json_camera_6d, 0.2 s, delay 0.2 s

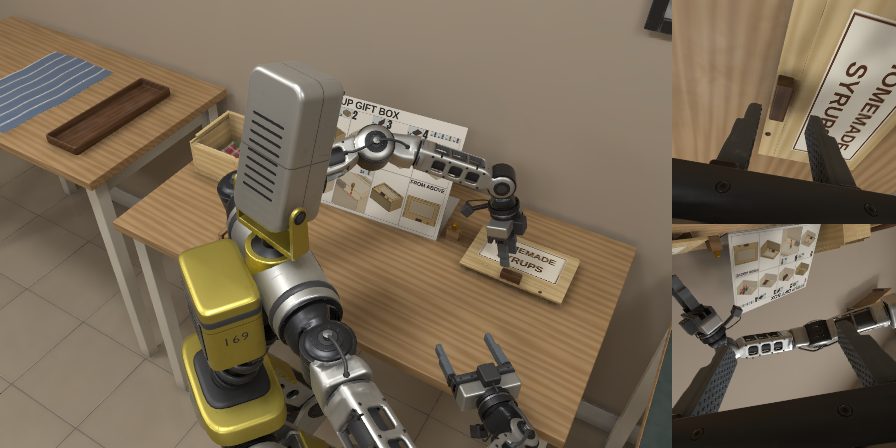R 247 234 1215, -25 -62 74, -97 17 -18, 90. L 407 74 1497, 22 80 55, 51 -58 64, 40. Base. Camera 1150, 0 -74 -67
{"right": {"position": [0.247, 0.234, 1.215], "rotation": [0.012, 0.764, 0.645, -0.968, 0.170, -0.184], "gripper": 0.090}, "left": {"position": [0.407, 0.074, 1.497], "rotation": [-0.829, -0.141, 0.541, 0.513, -0.577, 0.636], "gripper": 0.040}, "base": [0.000, 0.000, 0.000]}

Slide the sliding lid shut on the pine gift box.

{"right": {"position": [0.247, 0.234, 1.215], "rotation": [0.012, 0.764, 0.645, -0.968, 0.171, -0.184], "gripper": 0.090}, "left": {"position": [0.408, 0.076, 1.499], "rotation": [-0.829, -0.139, 0.542, 0.512, -0.580, 0.634], "gripper": 0.036}, "base": [0.000, 0.000, 0.000]}
